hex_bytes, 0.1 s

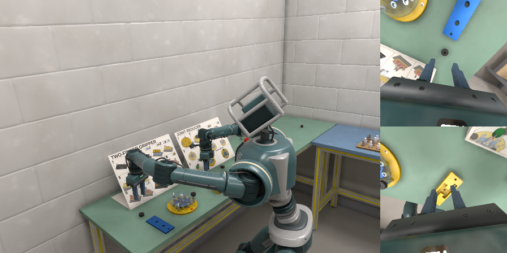R 48 749 1503, 1 100 0, 23 0 97, 34. L -290 743 1254, 0 100 0, -48 0 -88, 42. Base. Camera 861, -2 31 95, 100 6 0

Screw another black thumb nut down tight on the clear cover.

7789028058048185A7B1E80280B8207F87EB6B99E9800800800
